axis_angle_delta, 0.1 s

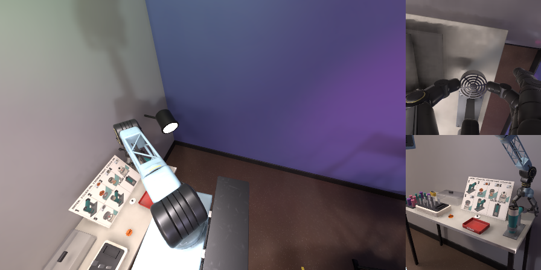R 716 -498 78, -1 1 -100, 1 -100 -1, 51, tips 0 -38 165, 30 95 177, 0 36 164, -30 94 176. Camera -43 125 1235, 15 -67 -73, -98 -21 0

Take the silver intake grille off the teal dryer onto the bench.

position: -0.1 0.1 -4.5; rotation: -0.42 -0.71 -0.56 0.9; gripper: 3.6; thumb: 0.0 1.2 -0.4; index: 0.0 0.1 0.0; middle: 0.0 -1.7 -0.4; ring: 0.0 0.0 0.0
